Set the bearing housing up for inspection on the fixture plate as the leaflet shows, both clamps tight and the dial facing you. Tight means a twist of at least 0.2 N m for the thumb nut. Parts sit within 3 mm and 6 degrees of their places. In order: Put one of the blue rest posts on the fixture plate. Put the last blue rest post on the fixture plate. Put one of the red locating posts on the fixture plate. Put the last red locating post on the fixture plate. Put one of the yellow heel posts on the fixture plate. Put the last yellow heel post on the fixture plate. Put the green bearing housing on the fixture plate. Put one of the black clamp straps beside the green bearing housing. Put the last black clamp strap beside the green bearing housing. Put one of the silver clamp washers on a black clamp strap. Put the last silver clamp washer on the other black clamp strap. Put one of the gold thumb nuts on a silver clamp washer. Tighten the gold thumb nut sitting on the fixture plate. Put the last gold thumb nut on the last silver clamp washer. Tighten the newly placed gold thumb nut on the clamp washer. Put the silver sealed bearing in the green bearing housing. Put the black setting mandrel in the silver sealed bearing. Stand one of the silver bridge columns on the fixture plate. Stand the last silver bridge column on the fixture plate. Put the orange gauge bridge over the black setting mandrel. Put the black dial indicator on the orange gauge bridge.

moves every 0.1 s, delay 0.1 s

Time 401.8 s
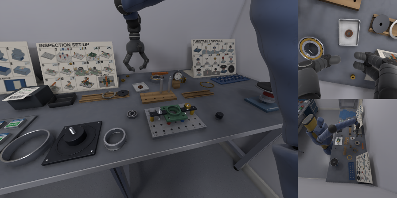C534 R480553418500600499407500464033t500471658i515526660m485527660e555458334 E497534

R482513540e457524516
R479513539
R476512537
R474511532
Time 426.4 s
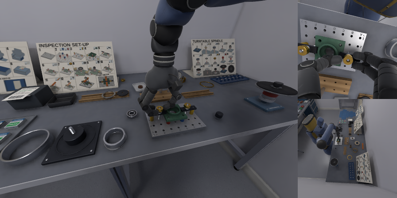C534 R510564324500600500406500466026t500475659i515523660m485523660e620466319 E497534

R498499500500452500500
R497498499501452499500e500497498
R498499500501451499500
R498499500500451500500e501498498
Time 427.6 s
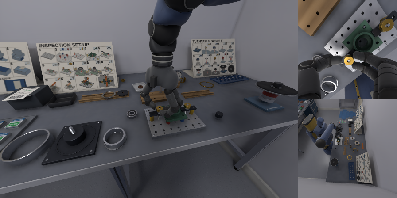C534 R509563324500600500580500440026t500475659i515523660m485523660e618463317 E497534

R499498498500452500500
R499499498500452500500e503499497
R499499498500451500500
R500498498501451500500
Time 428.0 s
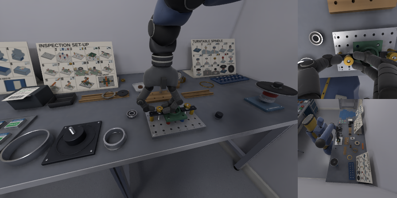C534 R509564324500600500599500516026t500475659i515523660m485523660e618462316 E497534

R500499498501451500500e503500497
R500499498500452500500
R499499498500452499500e502499496
R500499499500452499500
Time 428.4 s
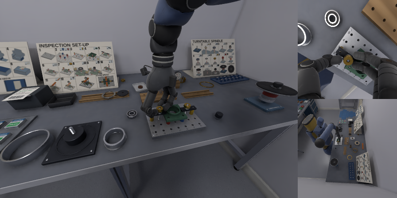C534 R509563323500600500564500577026t500475659i515523660m485523660e619461315 E497534

R500499499500451500500e503499496
R500499499500451500500
R500499499500464500500
R500499499500483500500
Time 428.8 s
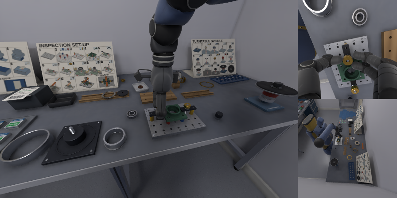C534 R509563323500600501499499600026t500475659i515523660m485523660e619460314 E497534

hold
hold
hold
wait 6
R500498498t500505500i500495499m500496500
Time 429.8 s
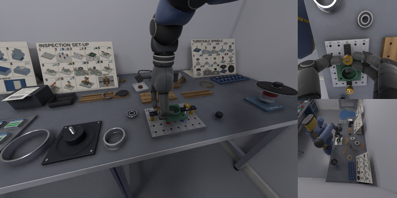C534 R509563323499600500492500600026t500475659i515523660m485523660e619460314 E497534

hold
Rt500505500i500495500m500495500
Rt500499500i500495500m500495500
Ri500501500m500499500
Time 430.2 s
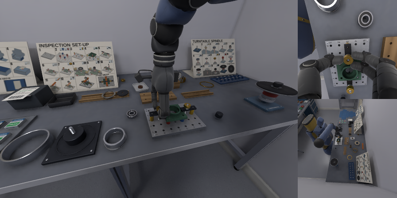C534 R510563323499600500492500600018t500479659i515519660m485519660e620460313 E497534

Rt500501498i500499499m500499499
Rt500505497i500497498m500498498
Rt500507496i500494497m500496497
Rt500506497m500496498
R499499499500503500500t500506498m500495499
R499499499500520500500i500495498m500495499e500500500
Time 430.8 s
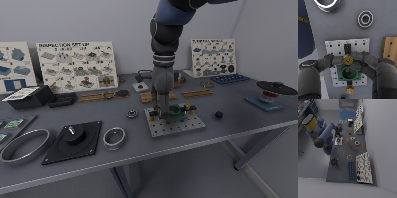C534 R510563323499600500492500600016t500480657i515518659m485518659e620460314 E497534

R498498500500539500500t500506498
R498498500500548500500i500494498m500495498e500502502
R498499500500550500500t500507497
R498499500500550500500e500503502
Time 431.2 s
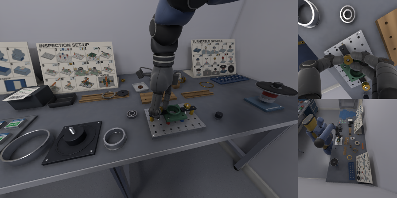C534 R509563323500600500538500593015t500480658i515517659m485517660e619461314 E497534

R498499501500550500500
R498499501500550500500
R498499501500550500500e502504503
R498499501500550500500
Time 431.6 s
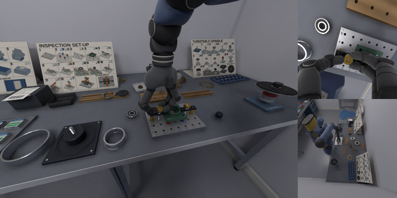C534 R509563324500600500590500544015t500480658i515517660m485517660e619462316 E497534

R499499501500550500500e502503501
R499499502500550500500
R500499501500549500500
R500499501500549500500e503504502
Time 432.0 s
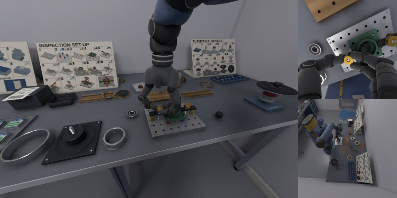C534 R509563324500600500593500464014t500480658i515517660m485518660e619462317 E497534

R500499501500550500500
R500499500501550500500e503503501
R500499500500550500500
R500499500500550500500e504503502
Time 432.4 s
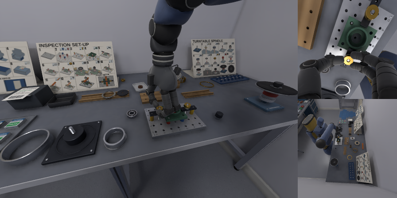C534 R509563324500600501545501411014t500480658i515517660m485517660e619463317 E497534

R500499500500550500500
R500499500500550500500e504503501
R500499500500549500500
R500499499500550500500
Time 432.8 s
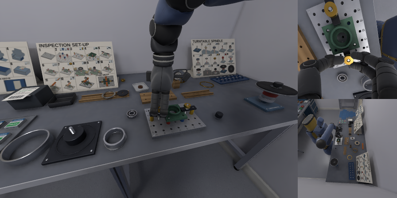C534 R510563324500600500474500403014t500481658i515518660m485518660e619464318 E497534

R500499499500550500500e504504502
R500499499500550500500
R500499499501549500500e504503500
R499500499500548500500
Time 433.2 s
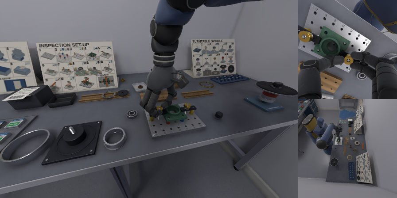C534 R510563324500600500416500445014t500481658i515518660m485518660e620465319 E497534

R499499498500547500500e503503501
R499499499500547500500
R499499499500548500500e503503501
R499499499500548500500
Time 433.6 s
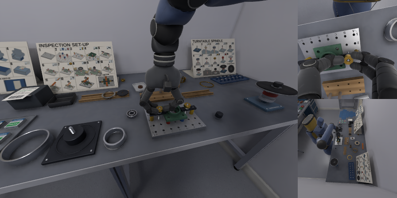C534 R510563324500600500401500512014t500481658i515517660m485517660e620466320 E497534

R498499499500547500500e502503502
R498499499500547500500t500506498m500494497
R498499499500543500500e503502501
R499499499500526500500
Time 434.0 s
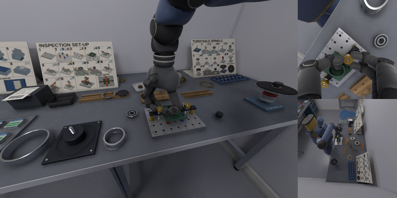C534 R510563323500600500431500573014t500480658i515517660m485517659e620467321 E497534

R499499499500510500500
hold
hold
hold
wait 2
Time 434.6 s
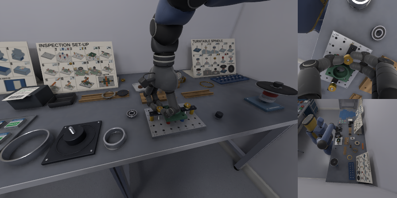C534 R510563323500600500443500582014t500480658i515517660m485517659e620467321 E497534

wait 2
Rt500505498i500496498m500496498
Rt500502499i500498499m500499499
Rt500499500i500501500m500501500
Rt500498500i500502500m500502500
Rt500497500i500503500m500503500
Rt500496500i500504500m500504500
hold
Rt500499500i500503500
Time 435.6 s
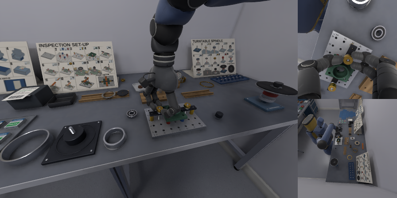C534 R510563323500600500443500582021t500476659i515520660m485520660e620467321 E497534

Rm500502500
hold
R499499499501496500500
R499499499501480500500
R500499500500462500500e504501499
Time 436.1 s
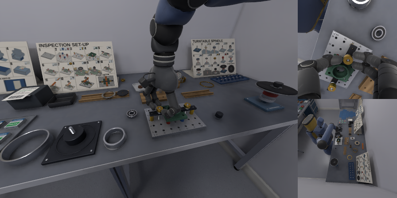C534 R510563323500600500442500581025t500475659i515523660m485523660e620467320 E497534

R500499500500453500500
R500499500500452500500e503500498
R499499500500451499500
R499499500500451499500e501499498
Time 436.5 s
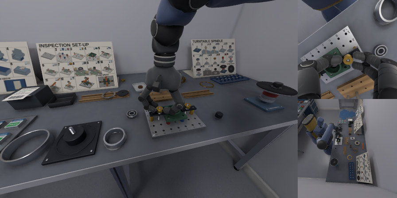C534 R510564323499600500405499532025t500475659i515523660m485523660e620467320 E497534

R499499500500451500500
R499499501500452500500e503500497
R499499501501452500500
R498499500501451500500
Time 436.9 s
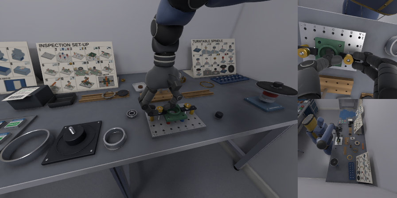C534 R510564324500600500407500462025t500475659i515523660m485523660e620466319 E497534

R498499499500451499500e500498499
R498499499500451499500
R497498499501452500500e500497497
R497499500500452500500
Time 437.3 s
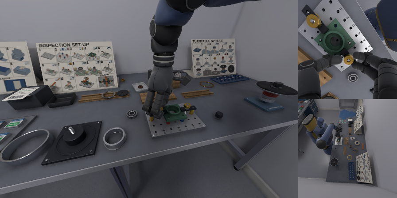C534 R510564324500600500455500411025t500475659i515523660m485523660e619465319 E497534

R498499500500451500500e500499498
R498499499500451499500
R498498498501452500500
R498499498501452500500e502500497
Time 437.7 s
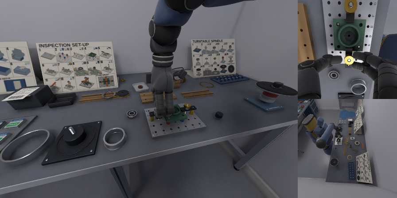C534 R509564325500600500516500401025t500475659i515523660m485523660e619464318 E497534

R499499499500452500500
R498499498500451499500e501498497
R498499498500451500500
R498499498500451500500e502498497
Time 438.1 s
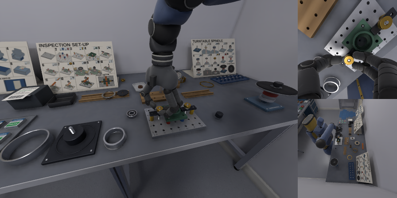C534 R509563324500600500576500436025t500475659i515523660m485523660e618463317 E497534

R499499498500451500500
R499498498501452500500
R500499498500452500500e503499497
R500499498500452499500
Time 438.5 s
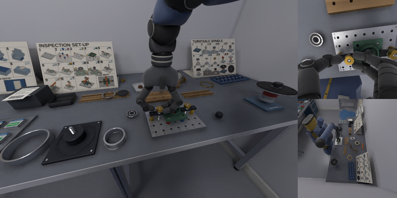C534 R508563324500600501599500511025t500475659i515523660m485523660e618462316 E497534

R500499498500451499500
R500499498500451500500e504501497
R500499498500451500500
R500498498500452500500e504499496
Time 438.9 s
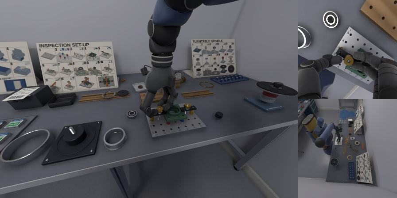C534 R509564323500600500568500573025t500475659i515523660m485523660e618461315 E497534

R500498499500452500500
R501499499500453500500e504500496
R501500499500467500500
R500499499500486500500
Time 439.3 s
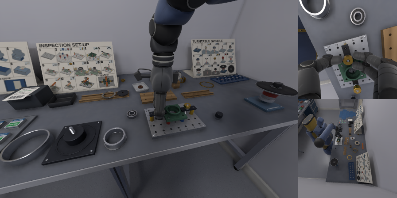C534 R509563323500600500504500600025t500475659i515523660m485523660e619460314 E497534

hold
hold
hold
hold
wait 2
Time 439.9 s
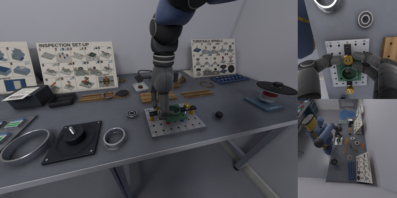C534 R509563323499600500492500600025t500475659i515523660m485523660e619460313 E497534

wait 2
Rt500505500i500496500m500496500
Rt500506500i500495500
Ri500495500m500495500
Rt500499500i500495500m500495500
R499499500i500495500m500500501
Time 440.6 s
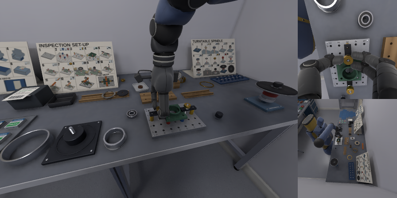C534 R509563323500600500492500600017t500479659i515519660m485520660e619460313 E497534

Rt500501499i500499500m500499500
Rt500505497i500499498m500498498
Rt500507497i500498498m500496498
Rt500505497m500497498
R499499499501503500500t500505498i500497499m500496499
R498499499501520500500t500506498i500496499
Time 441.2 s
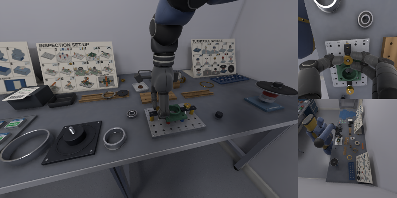C534 R509563323500600500492500600016t500479658i515517660m485518660e619460313 E497534

R498498500500538500500m500495498e501502502
R498499500499548500500t500506497i500495498
R498499500500550500500t500507497m500494498e501503503
R498499500500550500500
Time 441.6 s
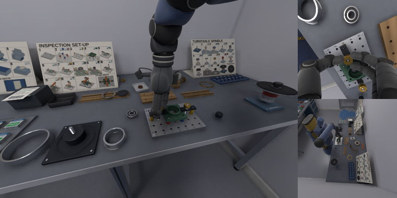C534 R509563323500600500538500593015t500480658i515517660m485518660e619461315 E497534

R498499500500550500500e501503502
R498499500500550500500m500494497
R498499500500550500500e502503502
R498499501500550500500
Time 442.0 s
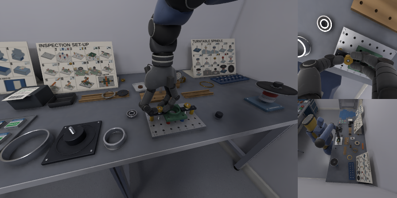C534 R509563324500600501590500544015t500480658i515517660m485518660e618461316 E497534

R499499501500550500500
R499499501500549500500e503504502
R499499500500550500500
R499499500501550500500e502502502
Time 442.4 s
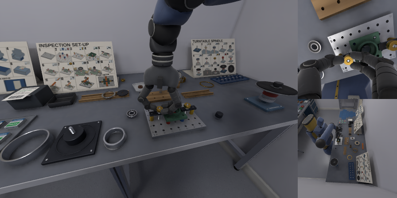C534 R509563324500600500596500472014t500481658i515517660m485518660e619462317 E497534

R499499501500550500500
R499499500500550500500e503503502
R499499500500550500500
R499499500501549500500e503503501
